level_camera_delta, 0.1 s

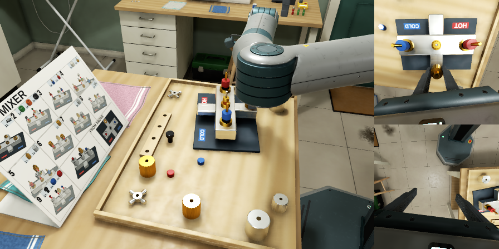R 379 423 1233, 0 100 0, -42 0 -91, 128. L 201 590 856, -1 100 0, -6 0 100, 36. Base. Camera 687, 0 63 78, 100 0 0

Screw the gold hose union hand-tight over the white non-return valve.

R500500500500500500500 L501500501500499500518 B500500500
